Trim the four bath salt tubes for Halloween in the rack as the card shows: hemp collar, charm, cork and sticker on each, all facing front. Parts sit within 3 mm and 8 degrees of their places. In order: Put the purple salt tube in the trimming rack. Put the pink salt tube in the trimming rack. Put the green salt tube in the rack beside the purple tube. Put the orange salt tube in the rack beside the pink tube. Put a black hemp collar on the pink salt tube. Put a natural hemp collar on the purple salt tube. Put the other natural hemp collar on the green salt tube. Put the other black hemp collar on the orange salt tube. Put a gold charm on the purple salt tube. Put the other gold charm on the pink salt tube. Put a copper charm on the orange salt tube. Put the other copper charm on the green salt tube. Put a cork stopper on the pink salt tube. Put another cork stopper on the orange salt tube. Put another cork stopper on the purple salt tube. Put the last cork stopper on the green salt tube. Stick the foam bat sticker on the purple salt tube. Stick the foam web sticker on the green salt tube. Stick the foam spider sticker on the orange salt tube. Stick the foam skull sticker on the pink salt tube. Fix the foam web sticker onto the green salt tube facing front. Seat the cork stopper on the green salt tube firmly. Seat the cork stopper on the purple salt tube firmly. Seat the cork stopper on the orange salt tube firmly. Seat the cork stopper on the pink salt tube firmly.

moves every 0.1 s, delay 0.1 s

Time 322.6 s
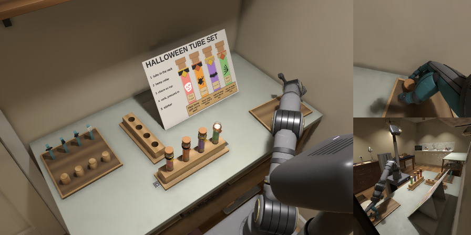C548 R638735496486587548596500528028t513511604i513568605m505537562e591671396

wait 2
R500500499t500505500i500495500
hold
Ri500495500
R500500499t500504500i500494500
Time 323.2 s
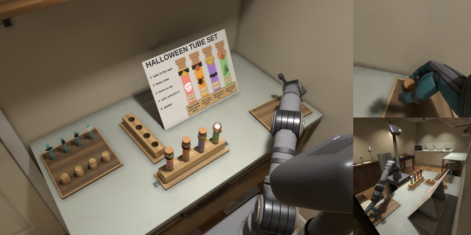C548 R639735496486587548596500528024t513514604i513565606m505537562e591671396

Rt500504500i500494500
Ri500494500
Rt500504500i500494500
R500498500t500504500i500494500
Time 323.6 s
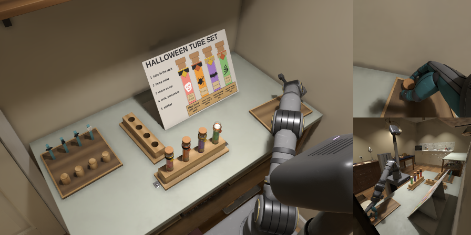C548 R639735496486587548596500528017t513518604i513559606m505537562e591671396

R499490500t500502500i501496499
R499480500t500509498i501490497m500500498
R495470497t501516496i502484494m500500497
R490464491t501518495i502484494
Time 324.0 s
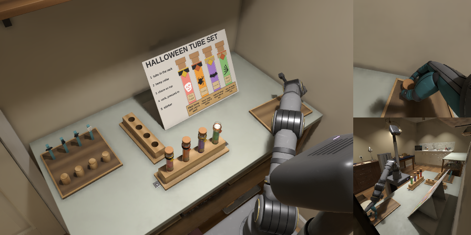C548 R639734496486587548596500528016t513518605i513556606m505537562e591670395

R477462481500499500500t502519495i503483494m500500497
R465462472t501519495m500500497
R453465463e471451461
R445469458500499501500m500500497e468452456
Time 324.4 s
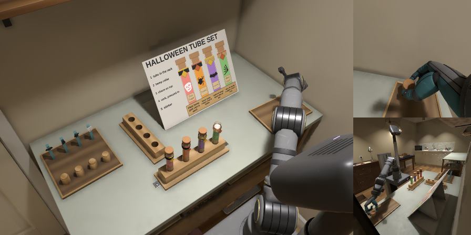C548 R635724493486587548596500528014t513520604i513555605m505537559e587661390

R442473455500498501500
R441476454
R441479453t503518495m500500498
R440482453499499500500
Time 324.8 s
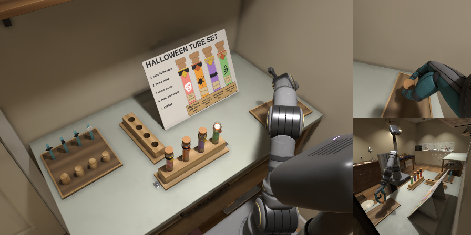C548 R620714481486586549596500529014t512520604i514555605m505537556e577647376

R439482454499499500500
R439482455m500501498
R440481456499499500500
R441482455499499500500
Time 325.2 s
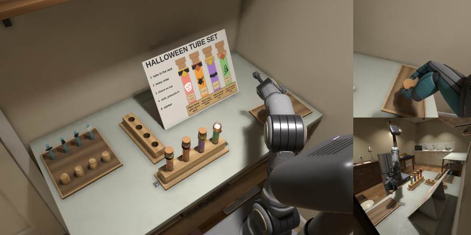C548 R599707465485586548595500531014t513520604i514555605m505537554e572639360

R441483456499498500500
R440483457
R440483457
R440483457499499500500
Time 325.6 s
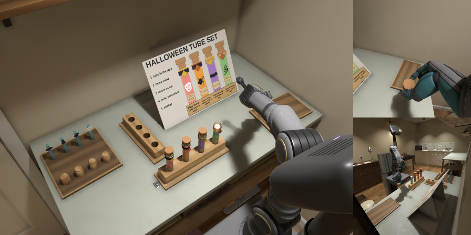C548 R582702452484586548595500532014t513520604i514555605m505538553e577636346

R441484456499499500500
R441486455
R441487455500498500500
R443489456
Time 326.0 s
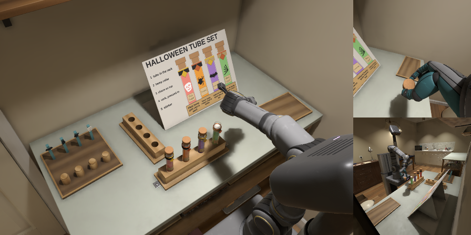C548 R564697438483586547594500533014t513520604i514555605m505538553e581636338

R450492462
R459497469
R473500480
R485501490
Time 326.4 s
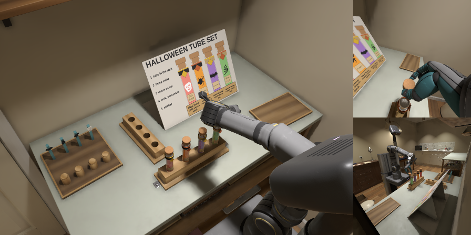C548 R548695426483586548594499535014t513520604i514555605m505538553e582636336

Rt502513497i500488497
Rt502508498i500493498
hold
Rt501508498
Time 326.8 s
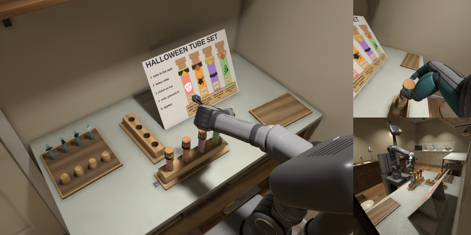C548 R545695423483586547594500535014t514520604i512556605m505538552e582636336

hold
R500500501
hold
R500500502
hold
Rt499508498
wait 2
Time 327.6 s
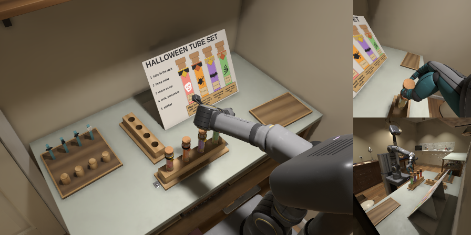C548 R545695423483586547594500535015t515520604i513556605m505538552e581636336

R500501501
R501503501499500499500
R501505502
R501506502
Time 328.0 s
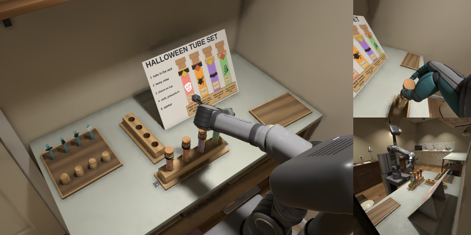C548 R545695423483586547594500535015t513520604i513556605m505538552e581636336

R500507502
R500507501
R500507501
R501506501
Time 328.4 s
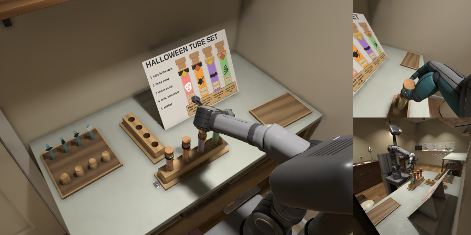C548 R545697424484587547594499535015t513520604i513556605m505538552e581636337

R501506501
R501506501
R500506501
R500506501
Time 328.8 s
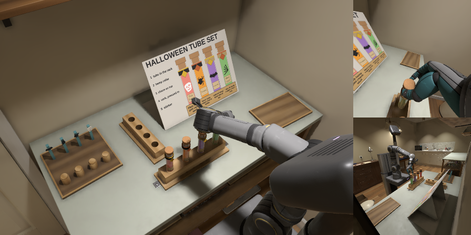C548 R545699424484587547594499535015t513520604i513556605m505538552e580636337

R500505501
R500504500
hold
Rt500510498i501490498
